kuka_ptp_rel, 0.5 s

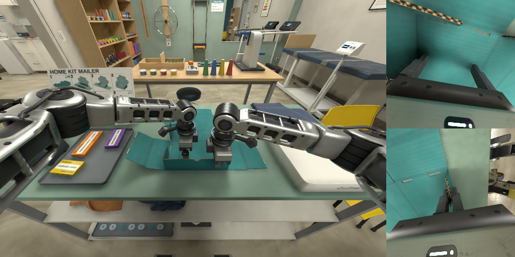R joints 71 31 -79 107 72 -96 -16, 406 -89 50, 5 -1 -100, -100 1 -5, 10. L joints 88 12 -107 76 93 -73 -26, 483 26 15, 0 0 -100, 100 0 0, 103. Torso joints 326. Base. Head 0 40. Camera 123 -1 450, 77 0 -64, 0 -100 0

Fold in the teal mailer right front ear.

R: PTP_REL {A1 2.05, A2 -0.05, A3 1.86, A4 0.18, A5 2.57, A6 -2.26, A7 0.21}
R: GRIP(24.8)
L: PTP_REL {A1 0.03, A2 -0.09, A3 -0.02, A4 0.02, A5 -0.03, A6 -0.04, A7 0.12}
L: GRIP(104.1)
SET_base({forward 0.1, left 0.2, turn_left 0.05})
